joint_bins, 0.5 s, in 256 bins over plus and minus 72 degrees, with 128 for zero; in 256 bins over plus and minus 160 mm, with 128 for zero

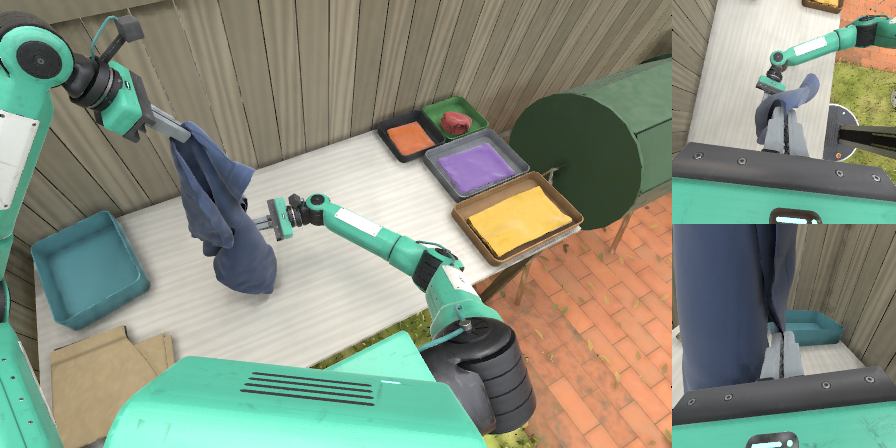R joints 36 27 -48 72 139 -53 -118, 650 -48 222, 14 99 0, 94 -13 31, 2. L joints 89 19 -49 86 98 -99 -18, 599 -1 636, 1 -54 -84, -100 -1 0, 3. Torso joints 812. Base. Camera 85 -33 1067, 47 -25 -85, -43 -90 2

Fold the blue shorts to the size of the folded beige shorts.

128 128 128 128 128 128 128 2 128 128 128 128 128 128 128 0 128 128 128 128
